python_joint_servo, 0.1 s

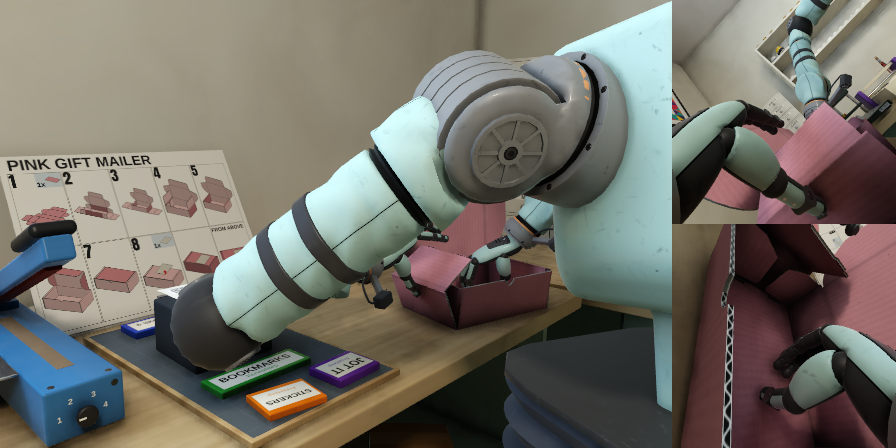R joints 112 46 -132 104 -13 -7 120, 506 -79 816, 7 2 -100, 46 89 5, 23, tips 14 21 104, 18 57 105, 3 57 105. L joints 33 48 -39 103 -36 34 69, 471 57 894, 26 -80 -54, -13 52 -84, 81, tips 13 12 103, 18 -89 104, 4 -90 105. Torso joints 206. Base. Camera -318 511 1118, 92 -34 -17, -34 -94 1
right.servo_j([1.956, 0.799, -2.299, 1.809, -0.232, -0.115, 2.091])
right.gripper.move(0.023)
right.move_thumb(0.014, 0.021, 0.104)
right.move_index(0.018, 0.057, 0.105)
right.move_middle(0.003, 0.057, 0.105)
left.servo_j([0.567, 0.845, -0.678, 1.804, -0.632, 0.588, 1.212])
left.gripper.move(0.081)
left.move_thumb(0.013, 0.012, 0.103)
left.move_index(0.018, -0.089, 0.104)
left.move_middle(0.004, -0.090, 0.105)
torso.move(0.206)
base.move(0.000, 0.000, 0.000)

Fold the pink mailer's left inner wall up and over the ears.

right.servo_j([1.934, 0.801, -2.289, 1.807, -0.236, -0.126, 2.089])
right.gripper.move(0.027)
right.move_thumb(0.019, 0.017, 0.105)
right.move_middle(0.003, 0.058, 0.105)
left.servo_j([0.626, 0.853, -0.724, 1.801, -0.644, 0.570, 1.252])
left.move_thumb(0.014, 0.010, 0.104)
left.move_index(0.018, -0.089, 0.105)
